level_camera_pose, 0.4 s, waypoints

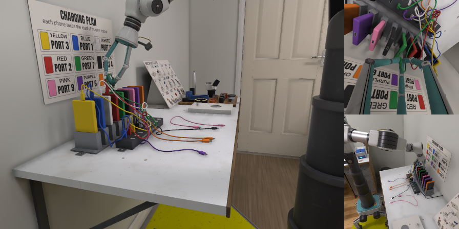R -223 85 838, -38 92 -12, -25 -23 -94, 0, tips 0 -11 196, 3 2 200, -3 2 200. Base. Camera 286, 0 25 97, 100 2 0
R444521459462592488475477406000t500500500i500500500m500500500 B500500500

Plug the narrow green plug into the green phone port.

R444522460462592488475477406072t500534484i453473466m549472464
